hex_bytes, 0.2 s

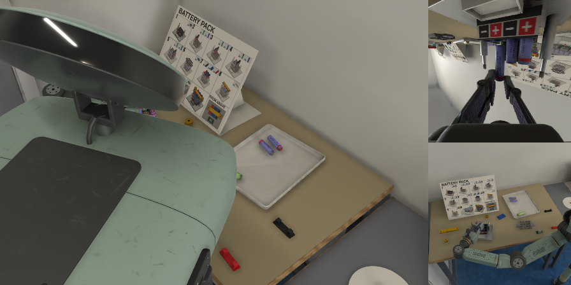R -249 809 1088, 100 8 -3, 3 2 100, 17. Base. Camera 925, 0 67 75, 100 0 0

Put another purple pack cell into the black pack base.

838800803800800800FFF800800800
